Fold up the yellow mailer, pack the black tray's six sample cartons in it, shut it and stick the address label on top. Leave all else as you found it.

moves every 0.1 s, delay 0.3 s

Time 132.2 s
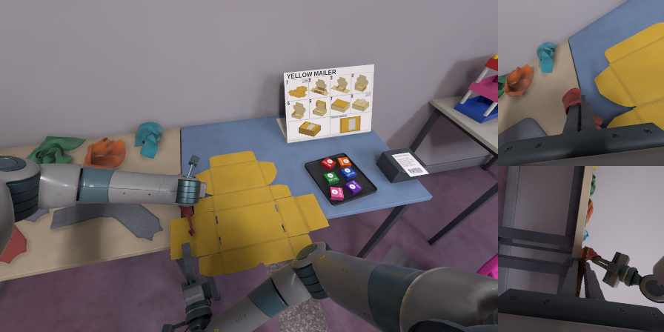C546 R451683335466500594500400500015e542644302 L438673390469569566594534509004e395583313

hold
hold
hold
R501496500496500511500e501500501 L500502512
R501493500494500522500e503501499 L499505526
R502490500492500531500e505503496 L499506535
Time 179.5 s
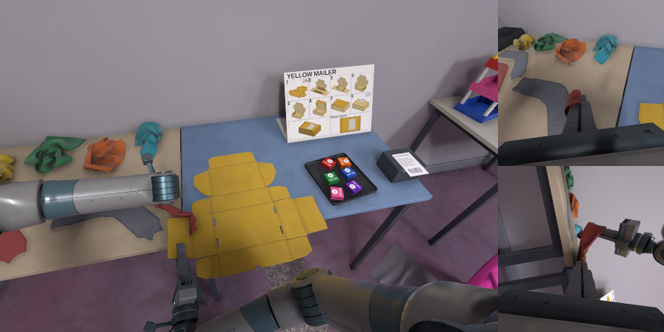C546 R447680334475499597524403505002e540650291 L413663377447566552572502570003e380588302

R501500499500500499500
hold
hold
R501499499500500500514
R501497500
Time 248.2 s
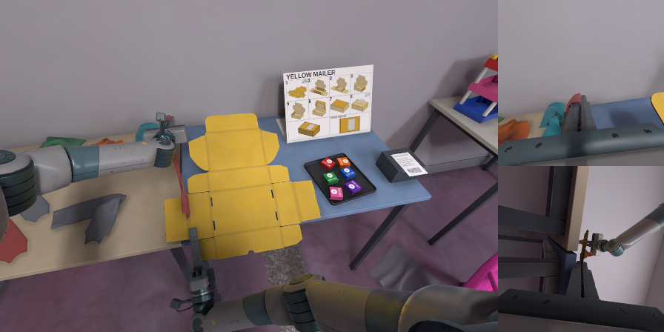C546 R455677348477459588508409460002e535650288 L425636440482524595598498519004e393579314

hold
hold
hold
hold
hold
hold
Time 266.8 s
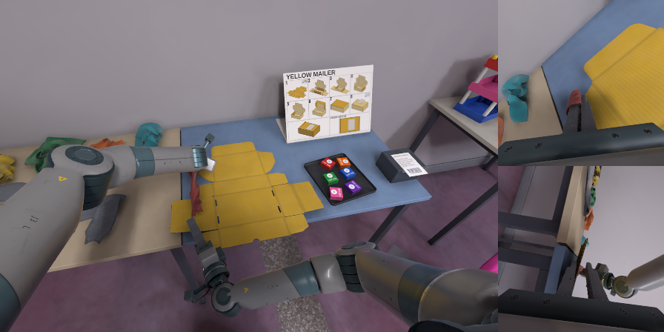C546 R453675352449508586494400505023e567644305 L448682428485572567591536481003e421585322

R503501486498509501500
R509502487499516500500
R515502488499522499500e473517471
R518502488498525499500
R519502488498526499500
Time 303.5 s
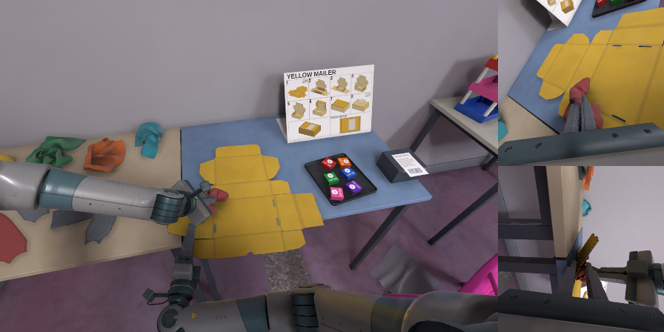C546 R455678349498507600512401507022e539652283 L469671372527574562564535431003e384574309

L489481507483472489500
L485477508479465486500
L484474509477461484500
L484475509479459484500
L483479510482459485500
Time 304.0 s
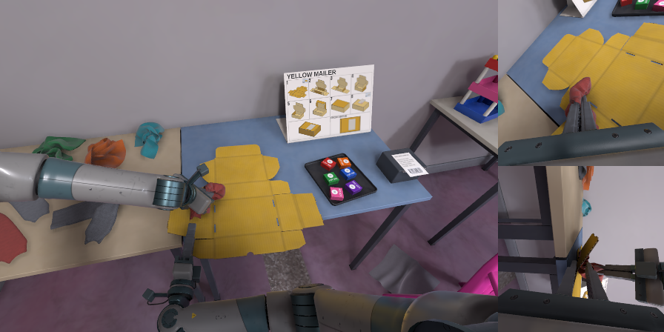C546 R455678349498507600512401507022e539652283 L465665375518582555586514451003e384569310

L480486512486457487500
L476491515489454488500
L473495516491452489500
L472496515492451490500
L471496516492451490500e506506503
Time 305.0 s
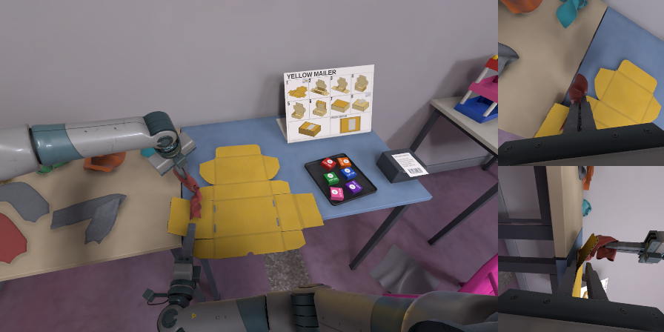C546 R455678349498507600512401507022e539652283 L443656387497596528557479580003e386568311

L473506516497450490500
L474512516500450490500
L474516515502450491500e504515498
L473516516503450491500e504514498
L473515515504450492500e505514499
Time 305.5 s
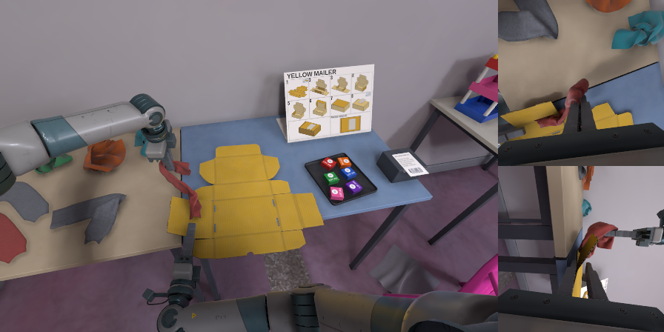C546 R455677349498507600512401507022e539652283 L430657395496599517482483597003e389572312

L474515515504450492500e507515500
L475516515504450492500e510516501
L475516516504450491500e513515504
L478519514504453491500
L481522512505456492500
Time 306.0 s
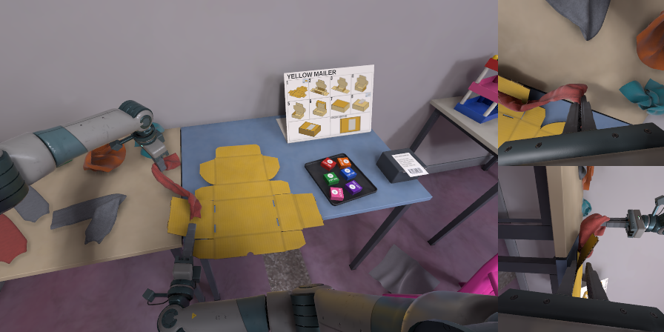C546 R455678349498507600512401507022e539652283 L418665402496598518417486555003e391578312

L486525508505461493500
L489527506506466494500
L493522504505474495500
L496516503504482497500
L499508501502490498500
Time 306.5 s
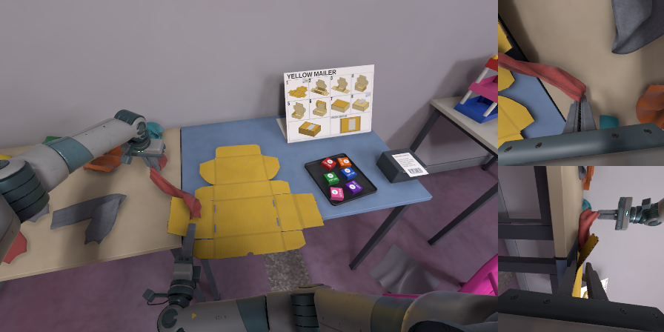C546 R455678349498507600512401507022e539652283 L410675407495598521400496497003e395584312

hold
hold
hold
hold
hold
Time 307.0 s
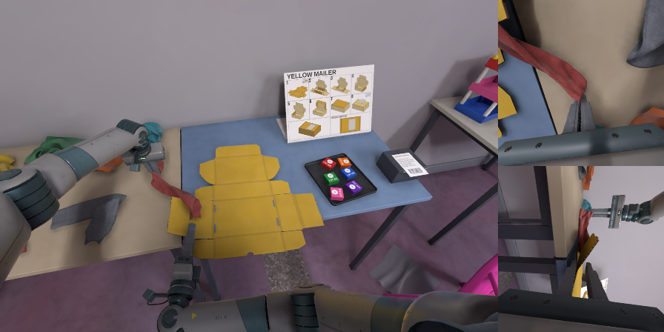C546 R455678349498507600512401507022e539652283 L408681409495597524403501475003e397589311

hold
L501497498
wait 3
L502499499501500500540
L502499499501500500540
L501499499500500500528
hold
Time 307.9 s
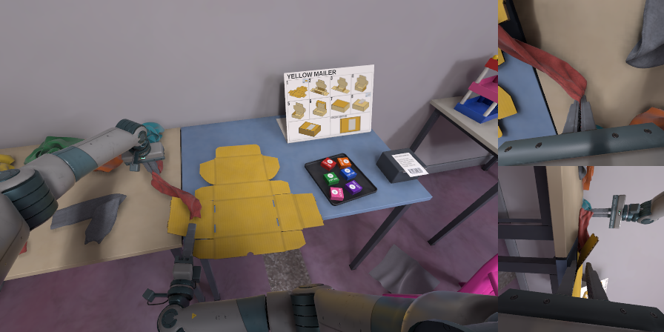C546 R455678349498507600512401507022e539652283 L408680408495597524403501475018e396589311

hold
hold
L501497499500500500510
L501491499
L501484500
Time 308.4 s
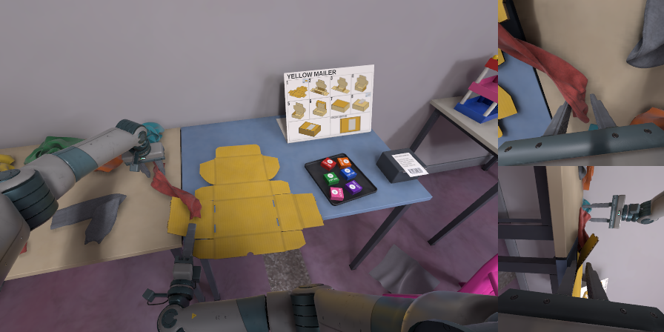C546 R455678349498507600512401507022e539652283 L408681409495597524403501476046e397589311

L502474499
L504468498500500500515e491482502
L509467492499500500500
L517469485497501500500
L528472476495502500500
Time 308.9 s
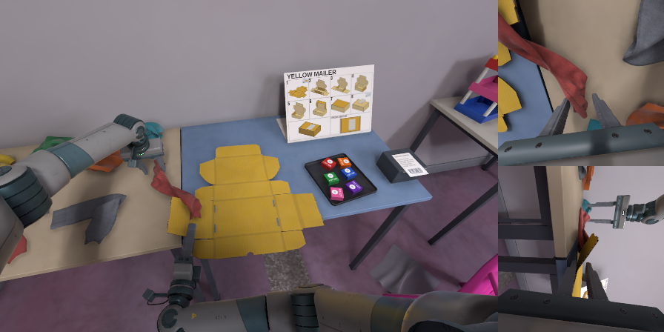C546 R455678349498507600512401507022e539652283 L409673409495597525403501475071e393586311

L534474473494502499500
L531480475494502499500
L523486481495502499500
L513492489
hold
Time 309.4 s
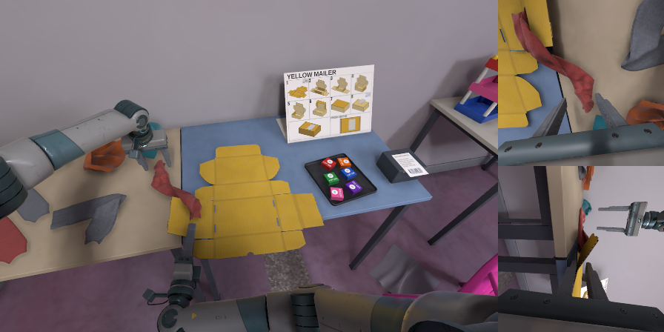C546 R455678349498507600512401507022e539652283 L419661400496598519403500478071e388579310

hold
hold
L508499495499500500540
L518499490
L536499482498501500500e508501504
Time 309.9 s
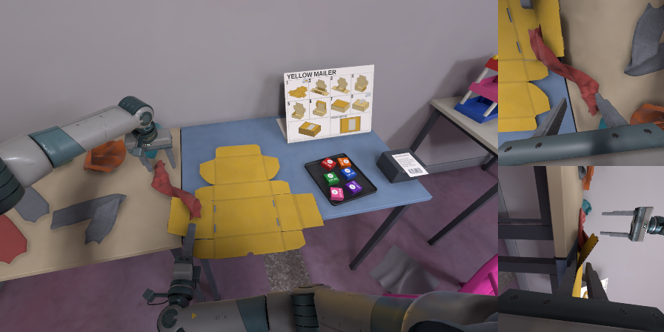C546 R455678349498507600512401507022e539652283 L422660398497599516402500479071e388578310

L551500475497502500500e513501507
L563501469497502500500e519503510
L569503466496502500500e523506510
L570502464496502499500e526508511
L570502464496502499500e530508512
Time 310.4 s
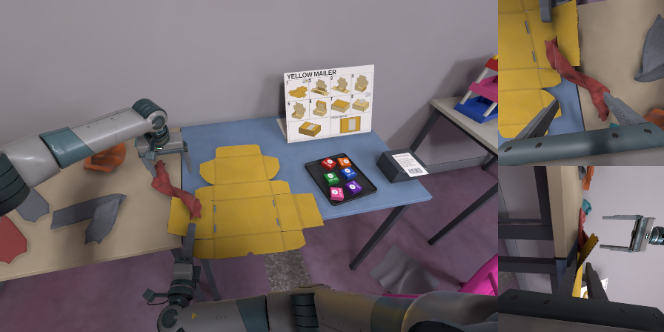C546 R455678349498507600512401507022e539652283 L439660390497599514402500480111e391579312

L570503464496502499500e534509513
L570507465495502499500e539510513
L566512468495502499500
L561516472495502499500
L557520474496502499500
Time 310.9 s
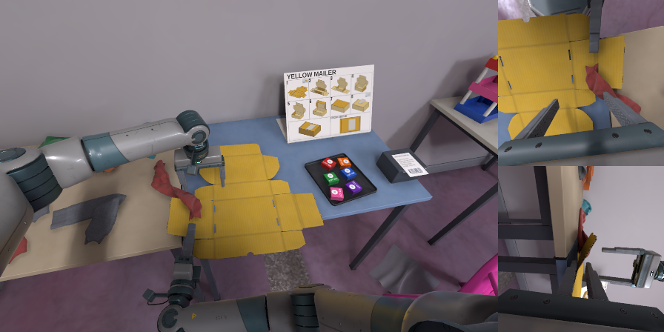C546 R455678349497507600512401507022e539652283 L470662375498600508401500483111e404582317

L555523475496502499500
L551524477497502499500
L545524481497502499500
L531524488
L518524494
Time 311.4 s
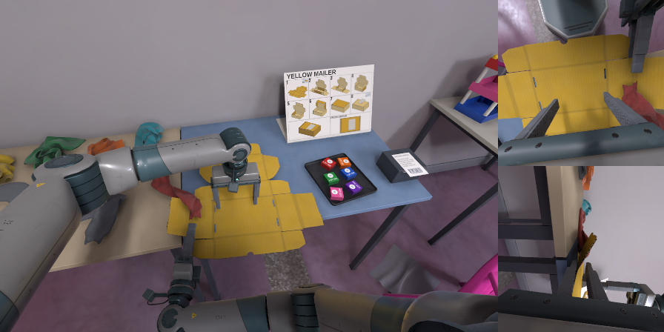C546 R455678349497507600512401507022e538652283 L493670364499600502401500486111e419588320

L507522497
L501519499e506508497
L500515499
L500511500
L500508500
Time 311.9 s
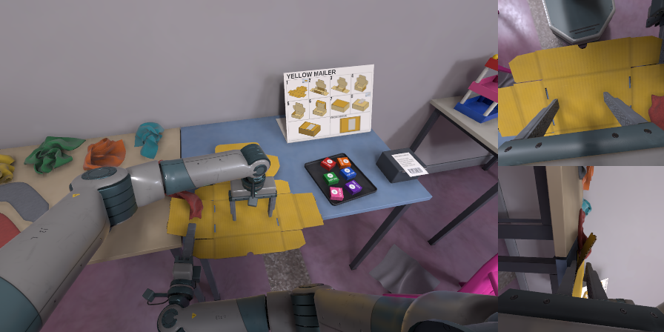C546 R455678349497507600512401507022e538652283 L503681360500600499401500487111e431596319

L500509500
hold
hold
R498499498 L500511500
R495499496 L500512500
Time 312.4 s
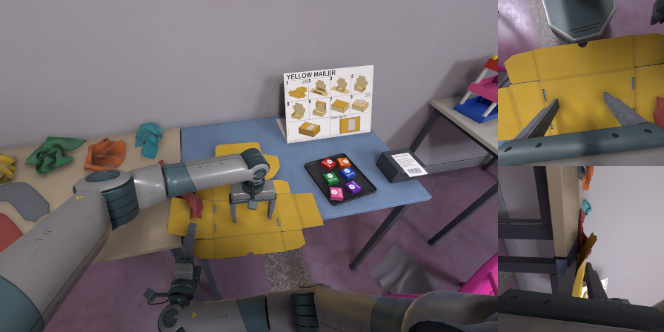C546 R455678350497507600512401507023e538652284 L503684361500600499401500487110e432597319

R492499495500498501500 L500513500
R488499494500496501500
R484499493499493501500
R480498492499489501500
R477498491499485502500
R474498490498482502500
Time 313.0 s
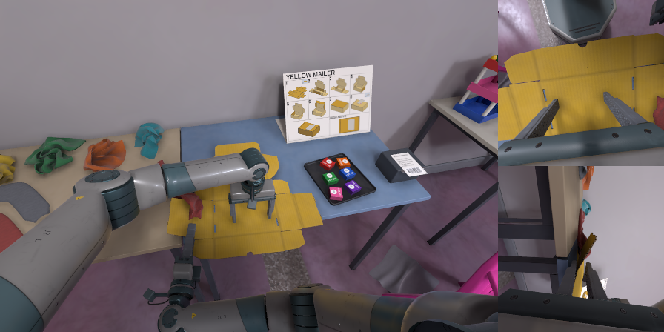C546 R454679350497506600511401506022e537652284 L503684362500600499401500487110e432598320

R474498490498482503500
R473498489498481503500
R500500501500501500500 L499500500500500500500
hold
hold
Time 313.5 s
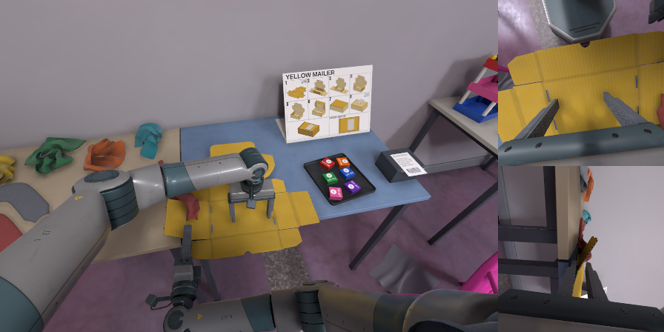C546 R449678348485506599509401508022e540652286 L502684362500600499401500487111e431597319

hold
hold
hold
hold
hold
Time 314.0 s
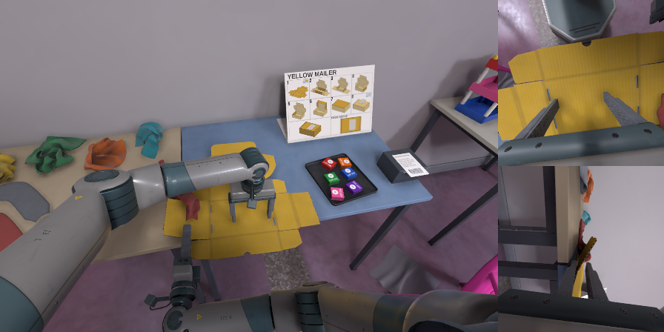C546 R451678348487506599509401507022e541652285 L503684361500600499401500487111e432597319

hold
R501500499500500500500 L500501499
R499500498500499500500 L500503499
R497500497500498499500 L500504499
R495500497499497500500
R493500496499496500500
R491500496499495500500
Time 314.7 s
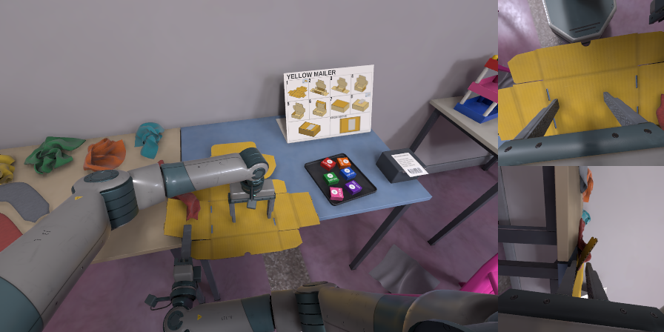C546 R451678348487505599509401506022e541652285 L503684362500600500401500486111e431597319

R489501495499494500500
R487500494499493501500
R500500500500500500500 L500499500
hold
R503500501
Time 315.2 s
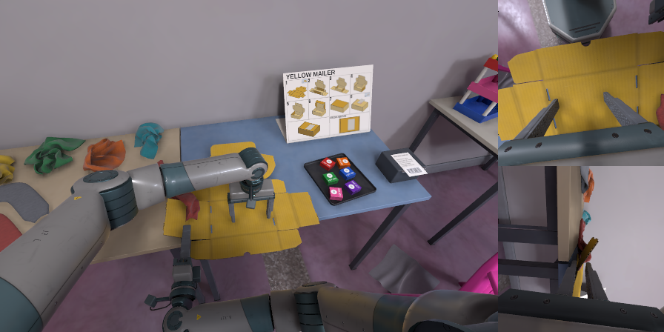C546 R450678348486505599508400506022e540652285 L502684362500600499401500486110e431597319

L499500499
hold
hold
R501500500 L500502499
R500500499 L500504499
R497500499500498500500 L501506499
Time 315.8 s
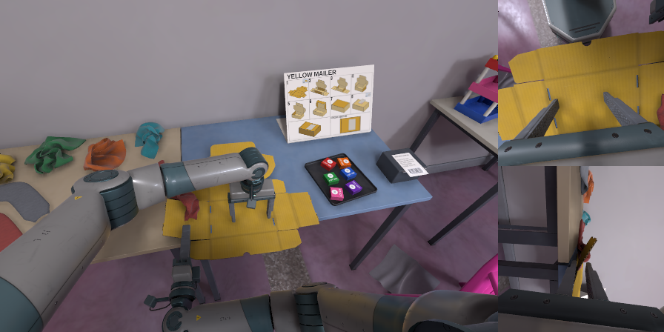C546 R450678348487505599508400506022e541652284 L502684361500600499401500486110e431597319

R494500498500495500500 L502508498
R492500497499493500500
R491500496499491500500
R489500495499488500500
R487500495499486501500
R486500494499485501500
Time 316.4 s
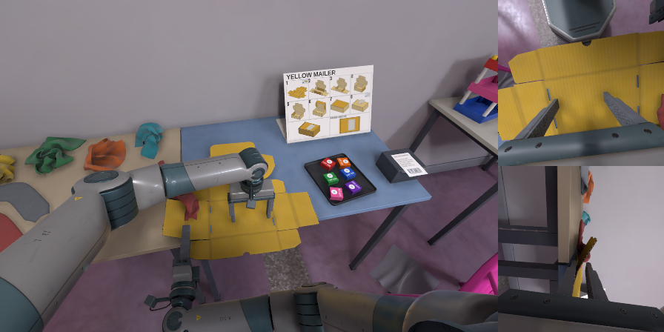C546 R450679348487505599507400506022e540652285 L502684362500600500401500486110e431598319

R485500494499485501500
R484500494499485501500
R483499494498485502500
R484499494498486502500
hold
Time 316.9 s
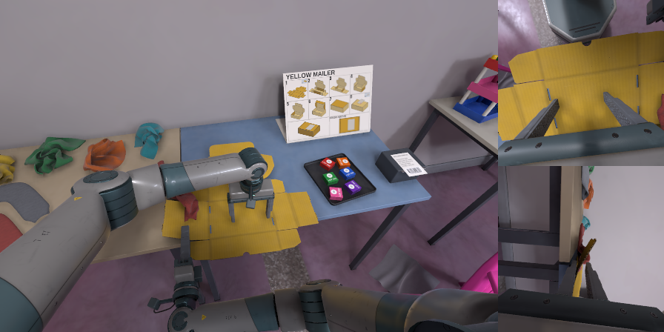C546 R449679348479504598505400506021e544652287 L502684362500600500401500486110e430598319

hold
hold
R491500497499494501500
R497501498499499500500e500499503
R500501500499503500500
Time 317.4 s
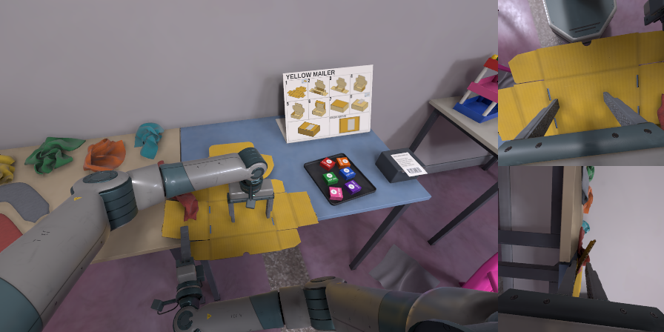C546 R448679347475505597505400506022e546652288 L502684362500600499401500486110e430598319

R502501501499507500500
R504501502499510500500 L501508500
R506501502499513500500 L500508501
R508501503498515500500 L499508502
R509501502498517500500
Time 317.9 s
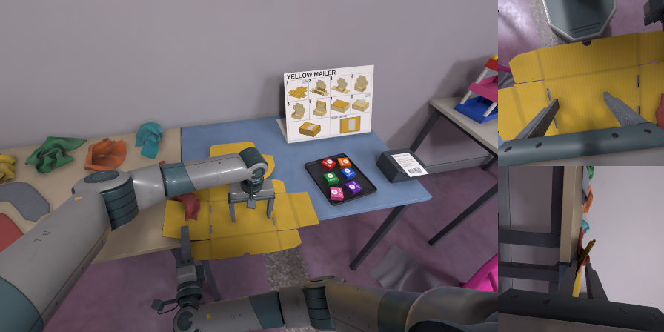C546 R449678348477504597505400505022e545652288 L502684362500600499401500487111e431598319

R510501502499517500500
R510501501499517500500
R509501500499515499500
R508501499499512500500
R507501499499508502500
